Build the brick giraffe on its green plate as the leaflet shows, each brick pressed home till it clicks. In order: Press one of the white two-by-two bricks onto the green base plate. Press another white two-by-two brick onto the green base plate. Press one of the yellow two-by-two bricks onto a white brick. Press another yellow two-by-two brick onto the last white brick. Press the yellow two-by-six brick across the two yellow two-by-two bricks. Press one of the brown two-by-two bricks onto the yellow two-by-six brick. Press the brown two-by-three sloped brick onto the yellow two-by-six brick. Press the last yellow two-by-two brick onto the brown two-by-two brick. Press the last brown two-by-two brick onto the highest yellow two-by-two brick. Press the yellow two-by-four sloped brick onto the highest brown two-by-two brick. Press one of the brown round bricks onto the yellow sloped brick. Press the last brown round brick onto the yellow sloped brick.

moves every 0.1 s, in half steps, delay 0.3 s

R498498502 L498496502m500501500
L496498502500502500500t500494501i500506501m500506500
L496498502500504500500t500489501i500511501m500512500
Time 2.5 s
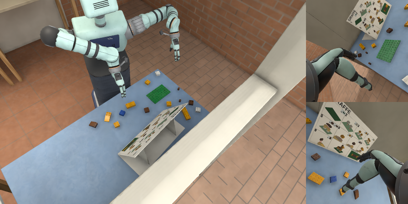C556 R471726424501600501534500406081t513490603i518589604m503589605e394651438 L552729501499600502464498593081t513510603i518411604m503410605e544707593

L496500502500508500500t500489501i500512501m500512500
R496496500 L494504504500512500500t500495500i500503500m500499500
L492508506500518500500t500487501i500507501m500503500
L492510506500524500500t500498500i500502500m500503500
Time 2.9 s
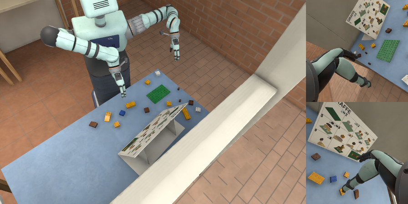C556 R471726424501600501534501406081t513490603i518589604m503589605e395651438 L552730501499600502467498595067t513501605i518421606m503421605e544707593

L490510506500528500500t500497500i500503500
L488512506500532500500i500501499m500504500
L488514506498534500500t500486499i500507500m500505500
L488514506498532500500t500500499i500500499m500502500
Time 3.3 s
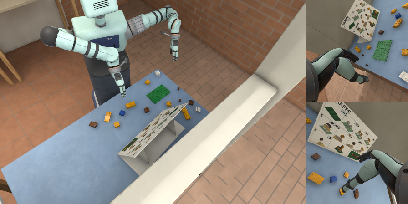C556 R471726424501600501534501406081t513490603i518589604m503589605e394651438 L550733501499600502484498599058t513495605i518426606m504424605e543711594

L488514506500532498500t500490499i500507499m500505499
L488514508500532498500t500507500i500497500m500499500
L488514508500532500500
L488514506502534500500
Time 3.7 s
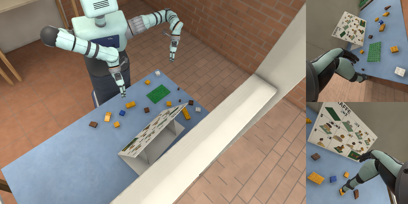C556 R471726424501600501534501406081t513490603i518589604m503589605e394651438 L548736502500600501510499600048t513489604i518429605m504428605e542716594

L490514506502534500500
L490514508500532500500
L488514508500532500500
L488514508500532500500
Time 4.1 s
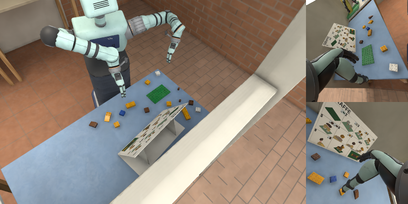C556 R471726424501600501534501406081t513490603i518589604m503589605e394651438 L546740503501600502535498594055t513494605i518427606m504426605e543719593

L488514506500532500500
L488514506500532500500
L486516507500532500500
L484518507500532500500
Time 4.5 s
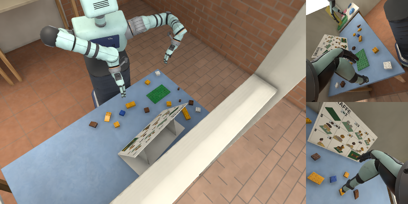C556 R471726424501600501534501406081t513490603i518589604m503589605e394651438 L543744504501600501557498582056t513495605i518427606m504426605e544721591

L476528509500532500500e505516486
L468542509500534500500
L460550510500532500500
R498498502 L455556512500532498500
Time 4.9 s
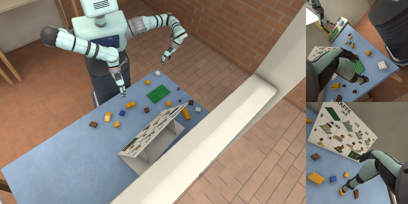C556 R471726424501600501534501406081t513490603i518589604m503589605e394650438 L540750505501600501576499565056t513495605i518427606m504426605e545723589

L460558510500528498500
L468558509500520500500
L480552507500512500500
L488542504500506500500
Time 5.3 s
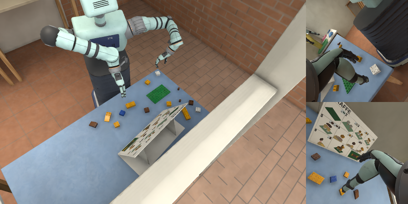C556 R471726424501600501534501406081t513490603i518589604m503589605e395650438 L531763507502600501589498545056t513495605i518427606m504426605e544729588

L494530502
L498518502e494520496
L498508502
hold
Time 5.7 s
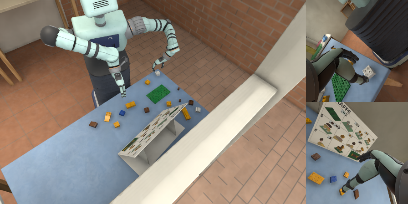C556 R471726424501600501534501406081t513490603i518589604m503589605e395650438 L528773508501600501592498540056t513495605i518427606m504426605e541735587

hold
L498498502
hold
L498498500500502500500
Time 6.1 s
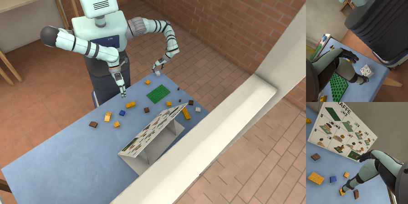C556 R471726424501600501534500406081t513490603i518589604m503589605e394651438 L528775508502600501592498540056t513495605i518427606m504426605e541736588

L498500500
L500506500
L500514500
L500518500500502500500
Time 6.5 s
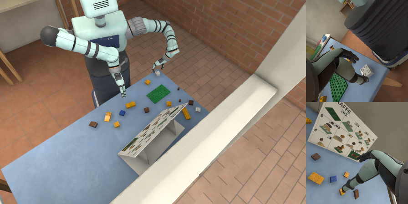C556 R471726424501600501534501406081t513490603i518589604m503589605e394651438 L528775508501600501592498539056t513495605i518427606m504426605e541737587

L500520500
L498520500
L498518500
L498512502
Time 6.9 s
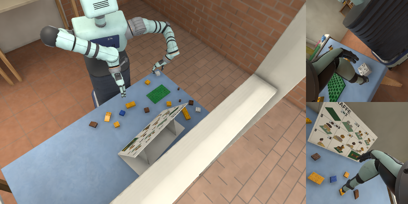C556 R471726424501600501534501406081t513490603i518589604m503589605e394651438 L529780508501600501592499538056t513495605i518427606m504426605e540739586

L498508502
hold
L498498500
hold
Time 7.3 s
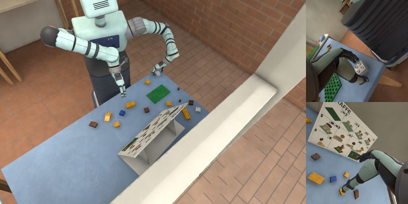C556 R471726424501600501534501406081t513490603i518589604m503589605e394651438 L529784508501600501592499538056t513495605i518427606m504426605e539741586

hold
hold
hold
L496496502
L496494502
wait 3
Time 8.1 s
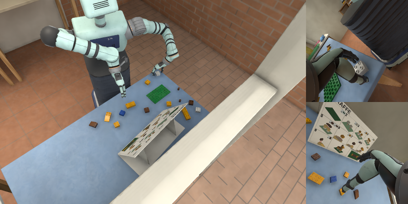C556 R471726424501600501534501406081t513490603i518589604m503589605e394651438 L528784508501600501592499538056t513495605i518427606m504426605e539741586

Lt500495500i500504500m500505500
hold
Lt500495500i500504500m500505500
Lt500496500i500504500m500505500
Lt500496500i500504500m500505500
Lt500496500i500505500m500505500
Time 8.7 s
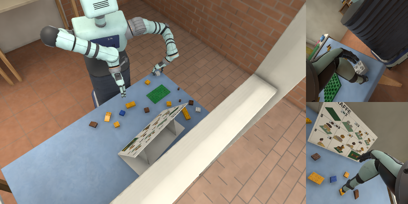C556 R471726424501600501534501406081t513490603i518589604m503589605e394651438 L528784508501600501592499538048t513491605i518430606m504430605e539741586

Lt500496500i500505500m500505500
Lt500496500i500506500m500505500
Lt500496500i500506500m500505500
Lt500496500i500506500m500505500
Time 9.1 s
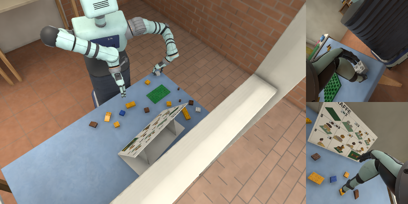C556 R471726424501600501534501406081t513490603i518589604m503589605e394651438 L528784508501600501592499538039t513487605i518435606m504436605e539741586

Lt500496500i500506500m500505500
Lt499500500i500502500m500501500
Lt501485496i500510497m500504498
Lt503470490i499518493m500509496
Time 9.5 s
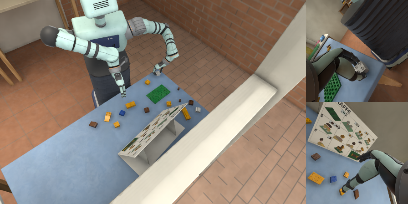C556 R471726424501600501534501406081t513490603i518589604m503589605e394651438 L528784508501600501592499538029t513483605i518441606m504441606e539741586

Lt505460482i499525489m500513494
Lt504462483
Lt504462482i499526489m501514495
hold
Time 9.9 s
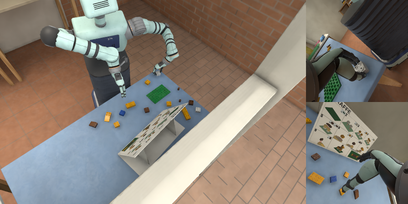C556 R471726424501600501534501406081t513490603i518589604m503589605e394651438 L529784508501600501592499538026t513481604i517443605m503443605e539741586

hold
hold
L498490502
L498484502
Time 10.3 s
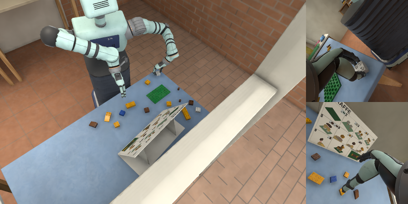C556 R471726424501600501534501406081t513490603i518589604m503589605e394651438 L528784508501600501592499538025t512481604i520444605m505442605e539741586

L498474502t508462482m499516493
L496464500e510484498
L498456492500498500500
L501456480500496500500
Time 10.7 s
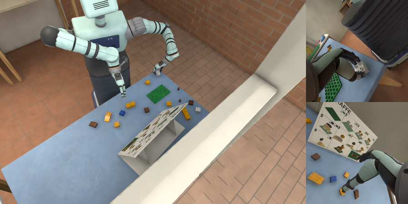C556 R471726424501600501534501406081t513490603i518589604m503589605e394651438 L528781508501600501592499538025t511481604i521444605m505442606e540739587

L506470456500490500500
L509486436500486500500
L509494428500484500500e533516439
L509496424498482500500
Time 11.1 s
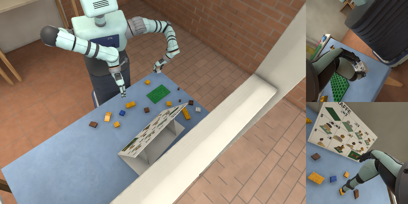C556 R471726424501600501534501406081t513490603i518589604m503589605e395650438 L529773505502600501591498541025t513481604i521444605m504443605e545735582

L509496422498482500500
L509494424498484500500
L509496424498484500500e517516433
L509498424498482498500t507461482m500514495
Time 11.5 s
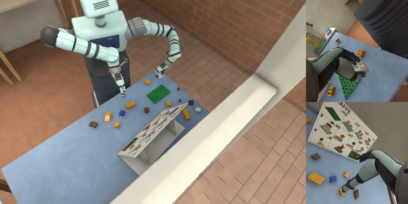C556 R471726424501600501534500406081t513490603i518589604m503589605e394651438 L532772488501600502586498552025t513481604i521444605m504443605e552738569

L507504436498484498500
L504512450498488500500
L503520470
L500524488498496498500
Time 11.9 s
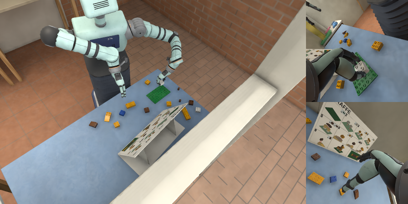C556 R471726424501600501534500406081t513490603i518589604m503589605e394651438 L534773472501600502579498562025t514481604i521444605m504443605e555740555

L498520496
L498512500
hold
L498500502
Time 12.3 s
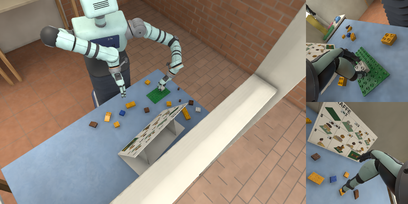C556 R471726424501600501534501406081t513490603i518589604m503589605e394650438 L535778466501600502575498566025t515481604i521444605m504444605e554744552

hold
hold
L498500498
L498504496i496526488e494512490
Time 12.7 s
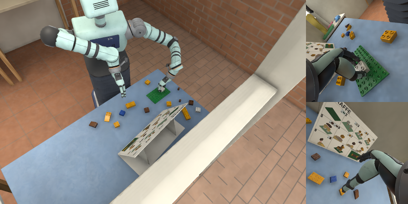C556 R471726424501600501534501406081t513490603i518589604m503589605e394651438 L535779466501600501575498566025t515481604i521444605m504444605e553745552

L498504498
L498502500
L498500502
hold
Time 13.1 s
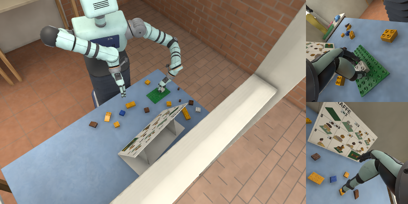C556 R471726424501600501534501406081t513490603i518589604m503589605e394651438 L535780465501600501575498566025t516481604i519444605m504444605e553746551

Lt501461482i500526489m501511495
hold
Lt499464484i500524490m501510495
Lt498469488i500520493m500508497
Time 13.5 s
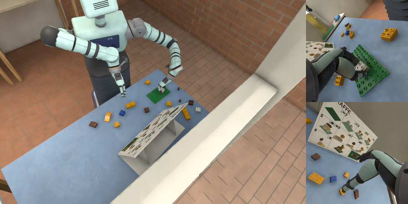C556 R471726424501600501534501406081t513490603i518589604m503589605e394651438 L535781465501600501575498566024t519481604i517444605m503445605e553747551

Lt497473491i499518494m500507498
Lt497475492i499516495m500506498
Lt498478493i499515495
Lt499479494i500514496
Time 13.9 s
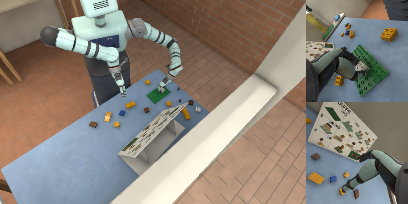C556 R471726424501600501534501406081t513490603i518589604m503589605e394651438 L535781465501600501575498566025t516481605i518443605m504444605e553747551

Lt500480494
Lt501481495i499513496m501507497
hold
Lt501482496i500512497
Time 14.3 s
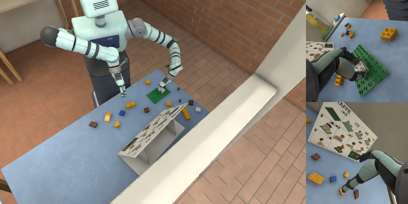C556 R471726424501600501534501406081t513490603i518589604m503589605e394651438 L535781465501600501575498566026t513482604i517443605m504443606e553746551

L498498502500502500500m500506498
L498500504498504500500i500511497
hold
L498500502
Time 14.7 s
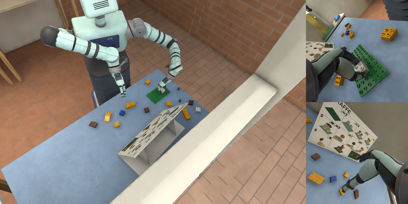C556 R471726424501600501534501406081t513490603i518589604m503589605e394651438 L535781465501600501576498566026t513482605i517443605m504443605e553747551

L498502502
L498504502
L498506502
L498506502
hold
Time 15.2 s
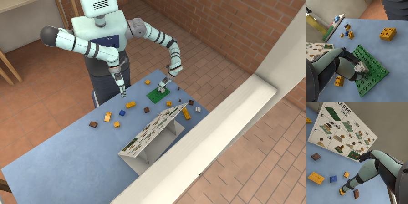C556 R470726424501600501534500406081t513490603i518589604m503589605e394651438 L535781465501600500577499564026t512482605i517444605m504443605e552747552

hold
L498502502
L498498502
L498496502500498500500
L498496502500496500500
L496496502
hold
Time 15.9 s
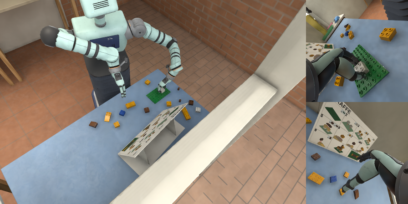C556 R471726424501600501534501406081t513490603i518589604m503589605e395651438 L535781465501600501576499565026t512482605i517444605m504443605e552747552

L498496502
hold
Lt502482495
L498496500500498498500
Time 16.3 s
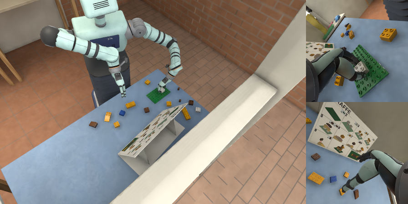C556 R471726424501600501534501406081t513490603i518589604m503589605e394650438 L535781466501600501575499566026t512482605i517444605m504443605e552747552

L496496500
L496496502500498500500
L496498502
L498500500
L498500500
